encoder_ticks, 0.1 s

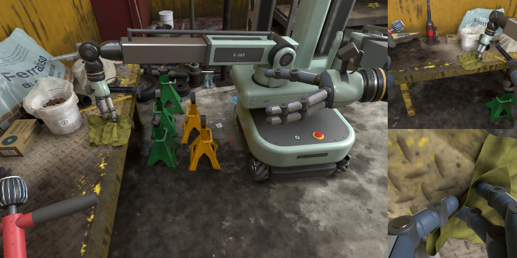R joints 81 98 268 10 -94 -119, 203 -854 472, 18 -5 -98, 76 64 11, 5, tips 0 -2 144, 12 34 153, -12 5 148. L joints -29 106 244 76 -81 19, 540 -370 759, -27 -95 -18, -96 28 0, 126, tips 0 75 145, 12 -74 147, -12 -74 147. Torso joints 106. Camera 916 -546 1024, -73 3 -68, 8 100 -4
2968,3164,268,2163,984,690,5,0,-2,144,12,34,153,-12,5,148,1719,3258,244,2918,1129,2260,126,0,75,145,12,-74,147,-12,-74,147,106

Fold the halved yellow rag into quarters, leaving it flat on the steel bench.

2967,3164,267,2162,986,690,0,0,15,134,12,50,153,-12,-15,138,1719,3259,244,2918,1129,2260,126,0,75,145,12,-74,147,-12,-74,147,106
